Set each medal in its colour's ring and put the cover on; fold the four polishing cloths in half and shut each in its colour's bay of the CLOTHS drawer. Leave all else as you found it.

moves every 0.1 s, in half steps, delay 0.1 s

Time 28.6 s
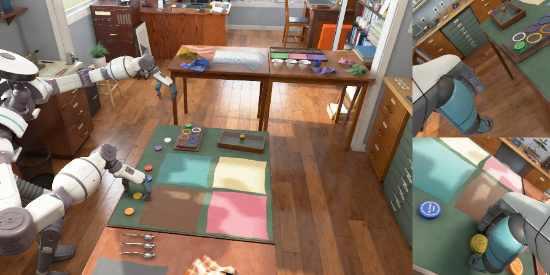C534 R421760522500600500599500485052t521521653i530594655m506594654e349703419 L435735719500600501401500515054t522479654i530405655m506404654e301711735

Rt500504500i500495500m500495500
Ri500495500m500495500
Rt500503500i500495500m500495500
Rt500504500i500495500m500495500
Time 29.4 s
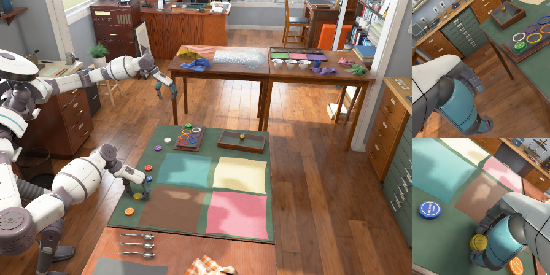C534 R421760522500600500599500485033t522529653i530583655m506582655e349703419 L435735719500600501401500515054t522479654i530405655m506404654e301711735

Rt500505499i500496499
Rt501510498i500493498m500499499
Ri500494498
Rt501509499i500494499m500497499
hold
Ri500493499
Rt501509498i500493498
R500500500
R500494500t501510498
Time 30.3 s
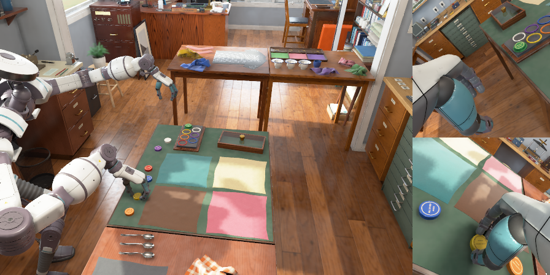C534 R421760522500600500599500485030t522530653i530581655m506580654e349703419 L435735719500600501401500515054t522479654i530405655m506404654e301711735

R501484503
R502472505e507488503
R502462510i499493498m500497499e514486508
R505454518499502502500t501511498i499492498e525488513
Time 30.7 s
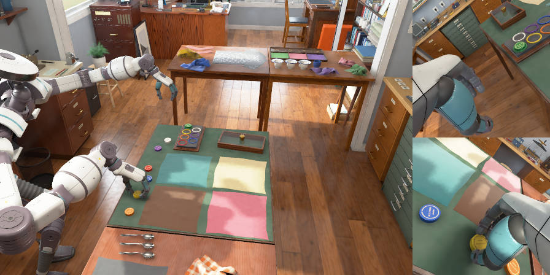C534 R421756523500600500599500485030t522530653i530581655m506580654e349702419 L435735719500600501401500515054t522479654i530405655m506404654e301711735

R509454528t501512498
R519460546i500491498 L500500500
R525470566
R531482582
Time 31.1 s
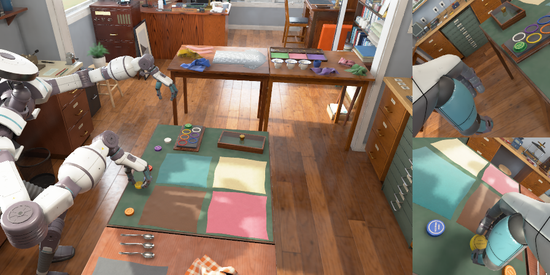C534 R423748530499600500599501484030t522530653i530581655m506580654e356701424 L434735719500600501401500515054t522479654i530405655m506404654e301711735

R535490593e582518580
R537496596e580514585
R537496596e575514587
R535498597e568512586
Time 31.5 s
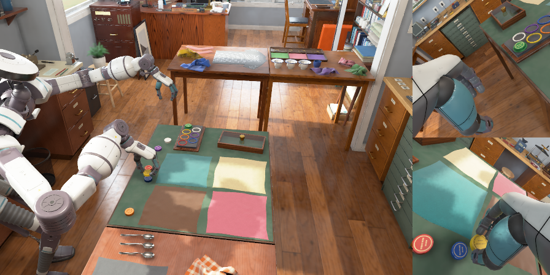C534 R431746549499600500599501484030t522530653i530581655m506580654e373704440 L435735719500600501401499515054t522479654i530405655m506404654e301711735

R535498597
R535496597
R535496597
R534496599e548502592
